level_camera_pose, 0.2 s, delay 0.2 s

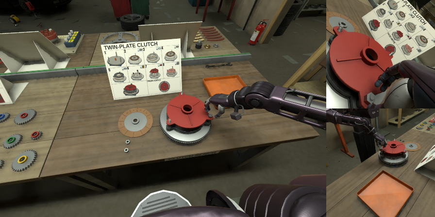R 208 455 334, 0 100 0, -63 0 78, 30, tips 13 18 105, 20 60 105, 6 61 105, -8 34 55, -18 33 50. Base. Head -13 52. Camera 1448, 0 79 62, 100 0 0
R552614333500600500437500578030t500500500i500500500m500500500r500500500l500500500 B500500500 E500500

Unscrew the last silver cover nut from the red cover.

R552618333
